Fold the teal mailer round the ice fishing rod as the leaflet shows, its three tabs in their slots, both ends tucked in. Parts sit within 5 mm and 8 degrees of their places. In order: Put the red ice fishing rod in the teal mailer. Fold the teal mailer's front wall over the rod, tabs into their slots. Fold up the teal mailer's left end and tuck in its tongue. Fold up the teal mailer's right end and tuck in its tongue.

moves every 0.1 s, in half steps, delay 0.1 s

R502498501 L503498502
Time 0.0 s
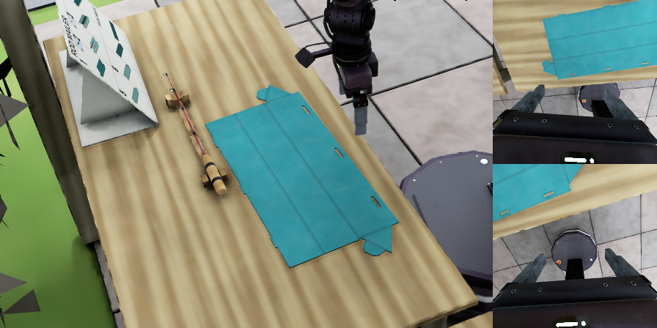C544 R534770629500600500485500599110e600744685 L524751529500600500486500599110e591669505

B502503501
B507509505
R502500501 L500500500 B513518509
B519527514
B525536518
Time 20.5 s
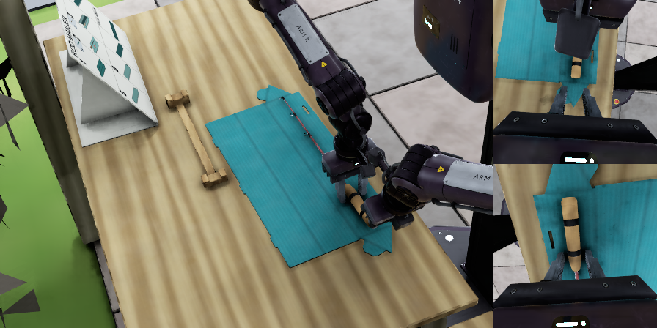C544 R523813532500600500407500463038e489713590 L534801503483590541593500538028e594709425

R482448482500500498509 L499548512
R454468461502500498500e502474478 L499552512500498500500
R436488441502500496519e506484466 L499542510
R429498428503500494500e511492453 L499524506
R426502423502498496523 L500512502
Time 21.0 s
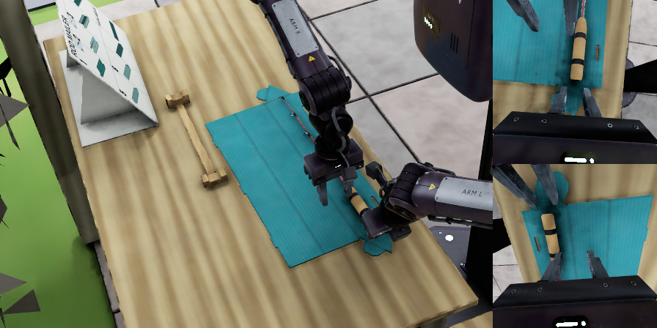C544 R512805521503600501407503463052e489707586 L534813505483590541592500539028e589715426

R424502423500498496500 L502508502
R429506430500500496507 L504508502
R436512439500500498500 L504512502
R453520455500500498500 L504514502
R475532473500500500500
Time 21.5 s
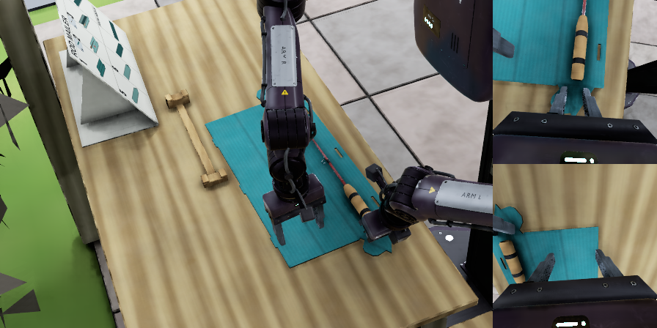C544 R493807502507600503408508462075e495708569 L533814505482590541592500539028e589715427

R491532487
R498524498
R498514502
R500512504
R502508502
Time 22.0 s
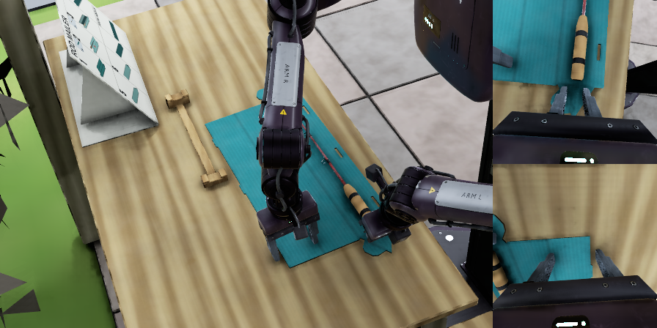C544 R491814499507600503408508462075e500713563 L533814505483590541592500539028e589716427

R500504502
hold
hold
R511504507 L504518502
R521506512 L504522502
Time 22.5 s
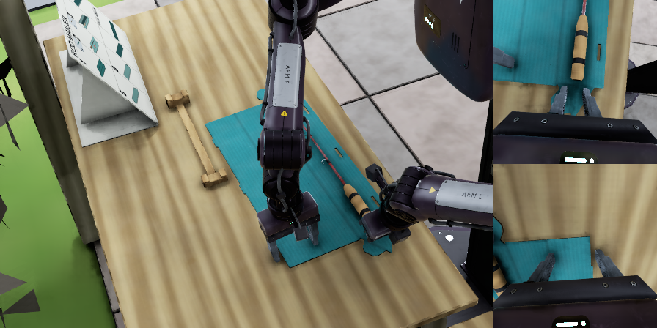C544 R491815499506600503408507462075e500714563 L533814505482590541592500539028e589716427

R525504513 L504524502
R523504511 L502526502
R515502508 L502528502
R513500507
R513496507
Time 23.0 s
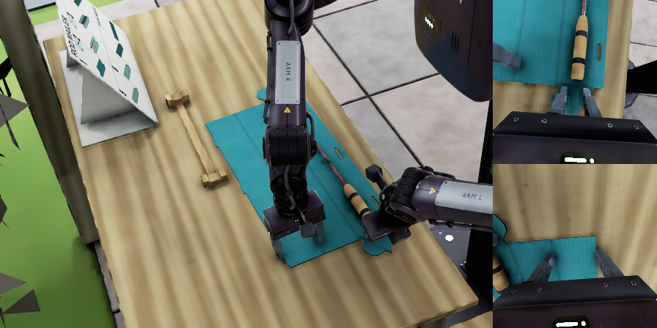C544 R493815500504600502407505463077e498714565 L533814505483589541592500539028e589716427

R513490506
R515476506
R517458508500498498500e491472509
R523440513e486460515
R530428515e487448513
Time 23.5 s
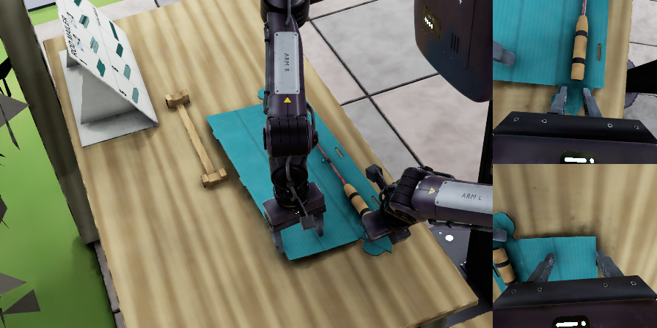C544 R494808500504600501407504462077e497710567 L533814505483589542592500538028e589716427

R540426519e491436513 L502528502
R542440517e497440508
R512486503502500496500e505476490
R475532491503500494500
R454558493503500494500
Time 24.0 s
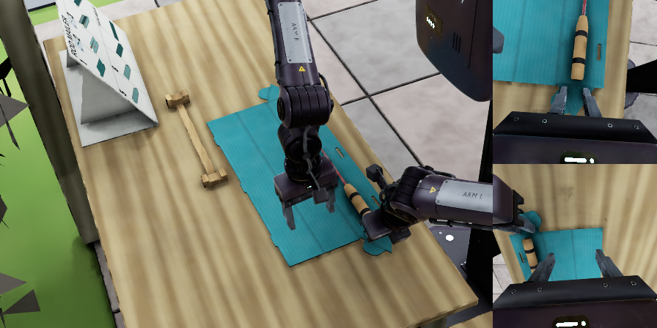C544 R499797503505600503408506462075e495697569 L534814505483589541592500538028e589716427

R449562504503500494500
R454548533503500494500
R461532558501500494500
R468524571501500494500
R476520568
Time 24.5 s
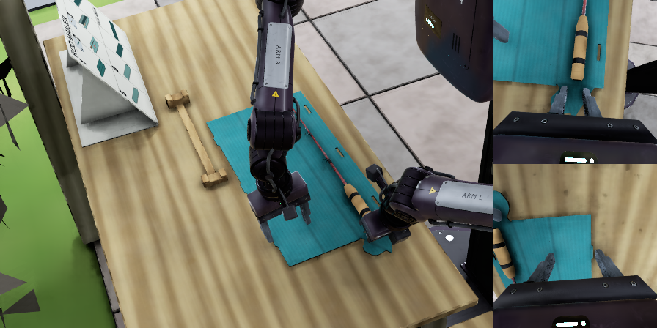C544 R487810510511599505408512462075e495705569 L533814505483589541592500538028e589716427

R487512541500500498500
R496504514
hold
hold
hold
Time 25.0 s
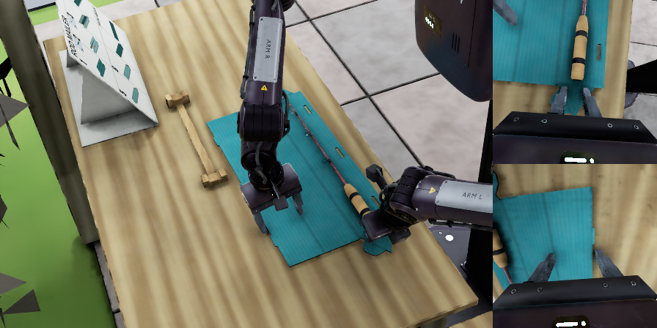C544 R485812517513599505409514462075e492706576 L533814505483589541592500538028e589716427

hold
R498500502
hold
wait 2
R510500467500502502500
R519500434497502506500
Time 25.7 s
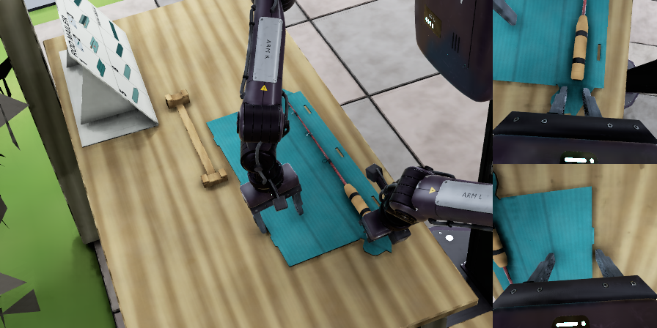C544 R485812516513599505408514462075e492706576 L533814505483589541592500538028e589716427

R523500418497502508500
R520500424497502510500
R515508453
R506516487
R500516502
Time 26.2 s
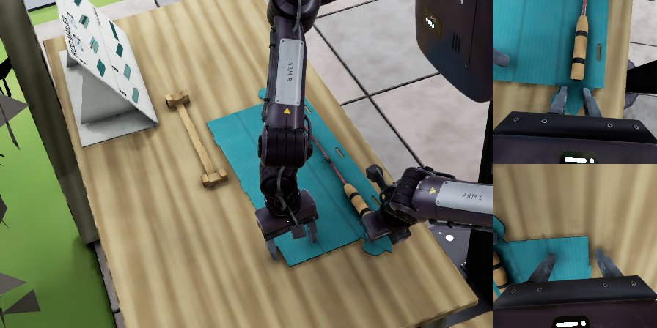C544 R490813499507600503407508463075e500710561 L533814505483589542592500538028e589716427

R500514502
hold
hold
hold
R515510508
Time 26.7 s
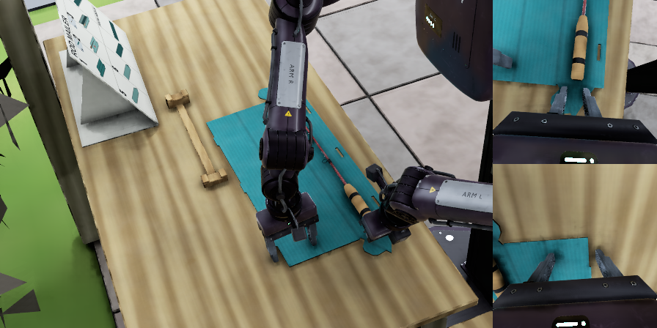C544 R490815499506600503407507464075e500711561 L533814505483589541592500538028e588716427

R529510513
R532510516
R529508515
R521508512
hold
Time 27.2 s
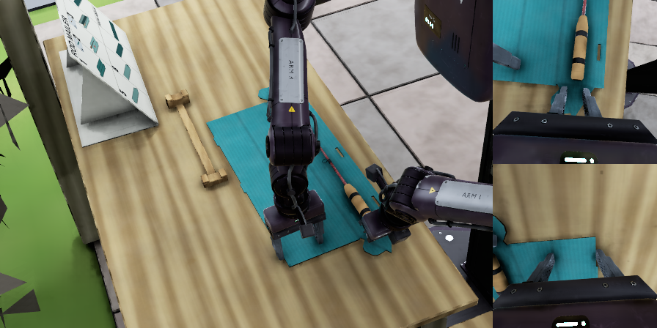C544 R493815500504600501407504464077e498710564 L533814505483589541592500538028e589716427

hold
R517506510
R517504508
R517500508
R517498508
R517492508
R517490506
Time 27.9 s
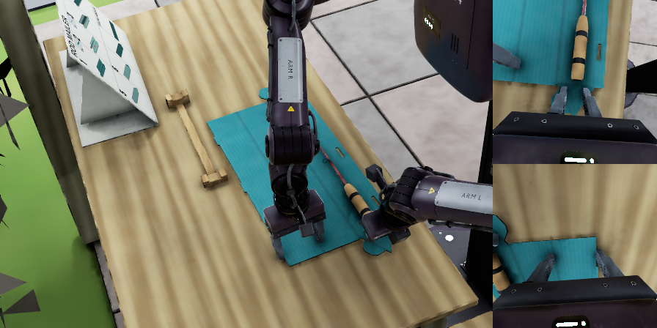C544 R493814500505600502407505464077e498710564 L534814505483589542593500538028e589716427

R517494506
R515498506
hold
hold
R517486506
R519468506500498496500
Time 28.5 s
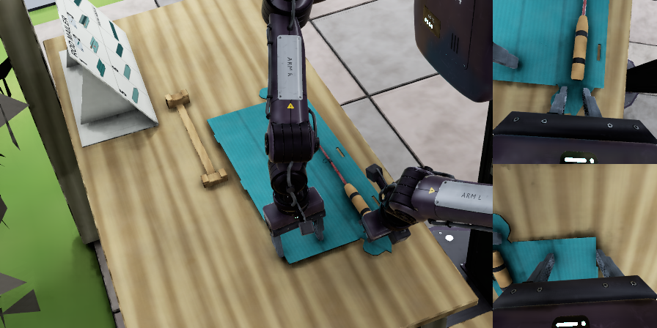C544 R493813500505600502407505464077e498709565 L534814505483589542593500538028e589716427

R527446509500498498500e491468513
R537432512e489456513
R545430515
R544442517
R519488506503498492500
